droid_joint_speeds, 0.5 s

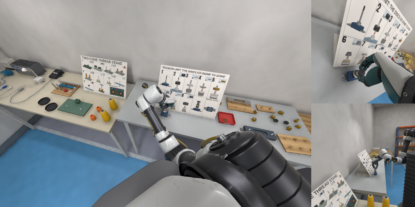R joints 14 2 98 -35 -103 71, 426 -346 91, 0 0 -100, 13 -99 0, 17, tips 16 31 124, 24 62 125, 6 63 125, -10 43 56, -22 42 51. Torso joints 440. Base. Head -32 50. Camera 57 -43 688, 54 -34 -77, -53 -85 0

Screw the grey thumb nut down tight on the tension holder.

[0.16, -0.02, -0.24, -0.08, -0.25, 0.46, 0.98, 0.000, 0.000, 0.000, 0.000, 0.000, 0.000, 0.000, 0.000, 0.000, 0.000, 0.000, 0.000, 0.000, 0.000, 0.000, 0.000, 0.000, 0.000, 0.000, 0.00, 0.00]
